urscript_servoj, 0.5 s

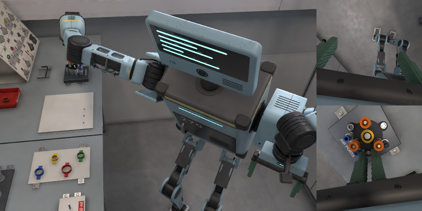R joints 149 66 71 69 82 98 23, -2 -785 85, 19 7 -98, 34 -94 0, 9. L joints 31 128 30 129 -43 85 -133, 319 292 244, 0 0 -100, 0 -100 0, 110. Torso joints 366. Base. Camera 909 260 951, -65 -38 -66, -53 85 3
servoj([2.5924, 1.1557, 1.2398, 1.2048, 1.4249, 1.7064, 0.4052]) # right
rq_move(235) # right
servoj([0.5363, 2.2375, 0.5172, 2.2525, -0.7465, 1.4909, -2.3162]) # left
rq_move(0) # left
set_torso([0.366])
set_base([0.000, 0.000, 0.0000])

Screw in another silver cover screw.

servoj([2.5822, 1.1210, 1.2495, 1.3037, 1.4725, 1.6644, 0.6906]) # right
rq_move(255) # right
